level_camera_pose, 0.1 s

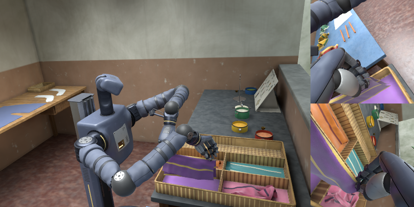R 200 647 989, 50 85 -16, 33 -1 94, 0, tips 15 36 123, 21 48 125, 4 45 125, -13 47 122, -28 49 110. L -7 645 1051, -1 100 -1, 35 1 94, 0, tips 15 -35 123, 21 -48 124, 4 -46 125, -13 -47 122, -27 -49 109. Base. Camera 1630, -3 34 94, 100 8 0
R550662497550585484533499594000t500500500i500500500m500500500r500500500l500500500 L498661513499600499535501594000t500500500i500500500m500500500r500500500l500500500 B500500500

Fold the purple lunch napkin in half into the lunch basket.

R550666496550585484533499595000t501509497i499493497m500498498l500501500 L498666512499600499535502594000t501491497i499506498m501504498l499499500
